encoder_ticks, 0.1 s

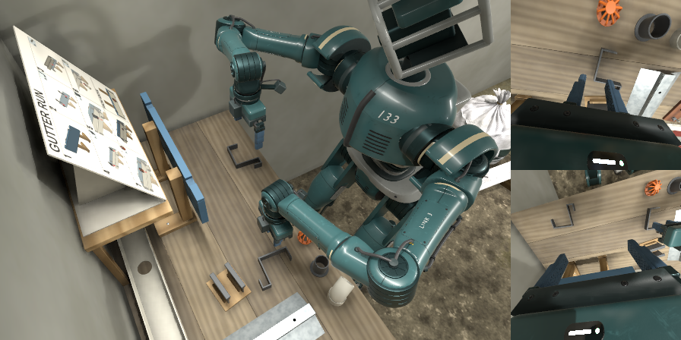R joints 92 47 -69 121 -77 108 -104, 359 -173 315, 0 0 -100, 0 100 0, 110. L joints 90 25 -104 106 -93 76 -104, 403 57 126, 0 0 -100, 8 100 0, 36. Torso joints 415. Base. Camera 667 425 1043, -29 -52 -80, -88 48 0
3097,2585,1259,3427,1175,3278,869,110,3075,2332,860,3251,985,2914,868,36,415,0,0,2048

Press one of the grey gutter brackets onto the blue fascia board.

3097,2586,1259,3428,1175,3278,869,110,3033,2329,832,3225,936,2877,859,36,415,0,0,2048
